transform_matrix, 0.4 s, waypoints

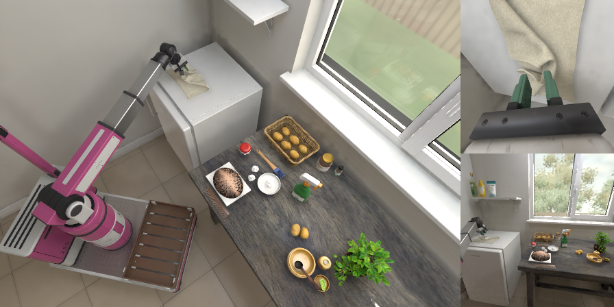R 275 893 96, 25 25 -93, -67 -65 -36, 26. Camera 771 -252 1200, -9 49 -87, 98 18 0
matrix: 0.697 -0.671 0.254 0.275 -0.717 -0.649 0.253 0.893 -0.005 -0.359 -0.933 0.096; gripper: 0.026

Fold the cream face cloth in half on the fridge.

matrix: 0.602 -0.798 0.009 0.319 -0.798 -0.602 0.039 0.924 -0.025 -0.031 -0.999 0.091; gripper: 0.030
